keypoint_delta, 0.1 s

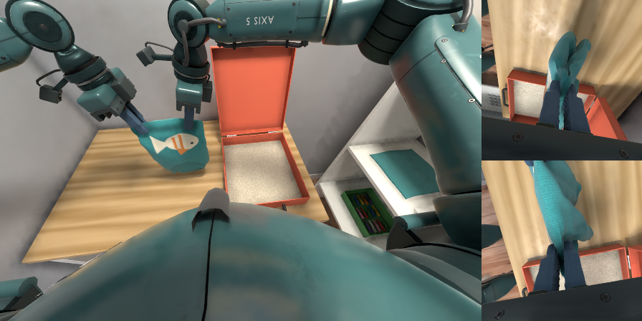R -134 273 327, -27 96 -4, -13 0 99, 8. L -247 273 311, 24 97 3, -13 0 99, 7. Base. Camera 540, 0 80 60, 100 0 0

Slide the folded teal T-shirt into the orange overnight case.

R500500500500500504501500495 L500500500501500495499500504 B500500500
